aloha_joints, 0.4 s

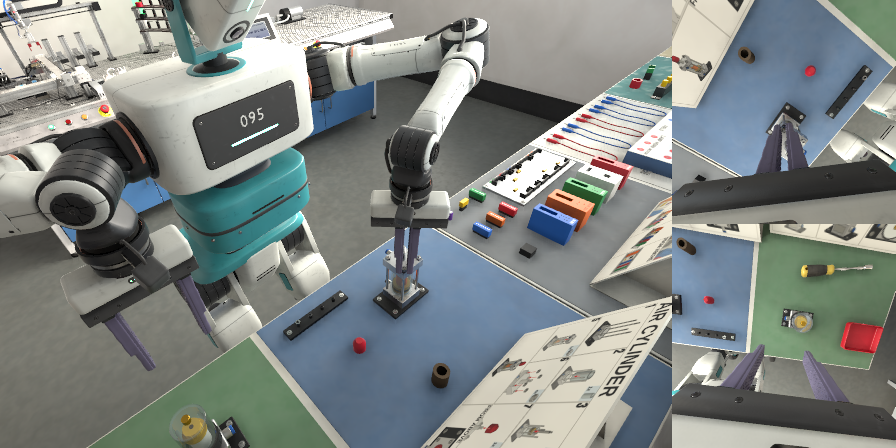R joints 139 73 -121 134 -70 92 63, 304 -288 233, 0 0 -100, -8 -100 0, 71. L joints 103 33 -107 112 -82 77 -155, 402 113 134, -1 0 -100, -78 -62 1, 9. Torso joints 334. Base. Camera 696 -318 684, -57 51 -65, 71 70 -7
[1.805, 0.574, -1.863, 1.947, -1.437, 1.351, -2.712, 0.07, 2.420, 1.268, -2.116, 2.339, -1.214, 1.609, 1.095, 0.56, 0.334, 0.000, 0.000, 0.000]

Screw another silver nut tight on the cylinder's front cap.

[1.806, 0.574, -1.864, 1.947, -1.437, 1.351, -2.712, 0.18, 2.420, 1.268, -2.116, 2.339, -1.214, 1.609, 1.095, 0.56, 0.334, 0.000, 0.000, 0.000]
